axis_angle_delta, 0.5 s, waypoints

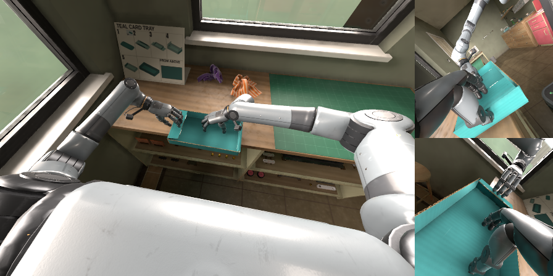R 512 45 818, 1 1 -100, 3 100 1, 83, tips 17 -4 123, 28 95 125, 6 96 124, -17 97 121. L 483 246 861, -1 -36 -93, 2 93 -36, 39, tips 17 -19 123, 26 -76 125, 6 -73 124, -15 -75 121. Base. Head 10 60. Camera 113 11 1422, 49 9 -87, 17 -98 0

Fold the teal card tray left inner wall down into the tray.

right position: -0.1 -0.2 -0.8; rotation: -0.77 0.64 0.04 0.9; gripper: 8.1; thumb: 0.0 0.2 0.0; index: 0.0 0.0 0.0; middle: 0.0 0.0 0.1; ring: 0.0 0.0 0.0
left position: 0.1 -0.1 -0.4; rotation: 0.99 -0.16 -0.02 2.4; gripper: 4.0; thumb: 0.0 0.0 0.0; index: 0.0 0.1 0.0; middle: 0.0 -0.3 0.2; ring: 0.0 0.0 0.0
base: 0.0 0.0 0.0
head: -0.1 -0.1
